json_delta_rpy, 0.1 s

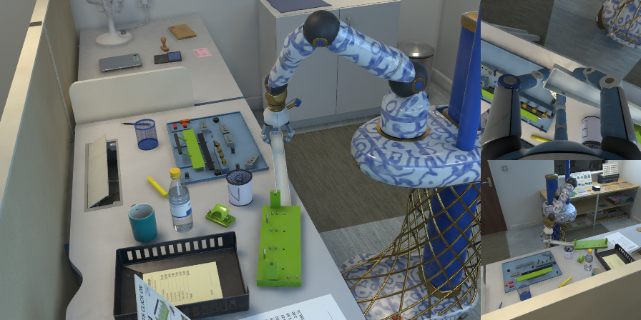R 394 -268 120, -6 -29 -95, 18 94 -30, 44, tips 0 -28 145, 26 15 146, -27 16 146. Base. Camera 826 1358 1106, -15 -83 -54, -97 22 -6

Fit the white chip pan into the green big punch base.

{"arm": {"position": {"x": 0.6, "y": -1.0, "z": -6.5}, "rotation": {"roll": 1.3, "pitch": -0.8, "yaw": 0.4}, "grip": 0.21}}
